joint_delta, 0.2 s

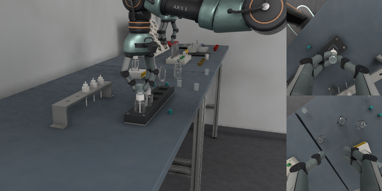R joints 27 12 75 11 -102 -75, 556 -331 1013, 0 0 -100, 31 95 0, 45, tips 0 -32 145, 12 30 146, -12 30 147. L joints -4 10 105 10 -100 -124, 397 282 951, 0 0 -100, 60 80 0, 9, tips 0 13 145, 12 -14 146, -12 -14 146. Torso joints 925. Base. Camera 20 1018 1164, 43 -86 -28, -90 -44 0

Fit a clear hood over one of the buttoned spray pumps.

R502499496498501500501t500500500i500499500m500500500 L500498486498512497491t500481491i500516493m500516493 B500500500
